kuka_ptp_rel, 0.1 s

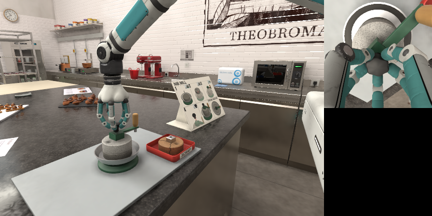R joints 0 51 74 0 54 -160, 717 -2 169, 1 0 -100, -94 34 -1, 29, tips 0 -23 146, 21 -7 147, 13 18 147, -14 18 147, -22 -8 147. Torso joints 867. Camera 229 457 411, 51 -82 -27, -85 -53 -1

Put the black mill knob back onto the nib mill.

PTP_REL {A1 0.03, A2 0.17, A3 -0.06, A4 0.00, A5 -0.10, A6 -0.03}
GRIP(14.3)
SET_little({little_x -0.9, little_y 1.3, little_z 0.0})
